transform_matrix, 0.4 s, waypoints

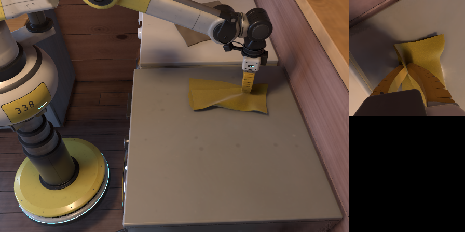R 607 565 863, 5 4 -100, 51 -86 -1, 1. Camera 920 -152 1599, -43 47 -77, 73 68 1
matrix: 0.857 0.514 0.045 0.607 0.512 -0.858 0.043 0.565 0.061 -0.014 -0.998 0.863; gripper: 0.001

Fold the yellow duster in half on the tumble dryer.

matrix: 0.856 0.515 0.050 0.607 0.513 -0.857 0.047 0.565 0.067 -0.015 -0.998 0.860; gripper: 0.036
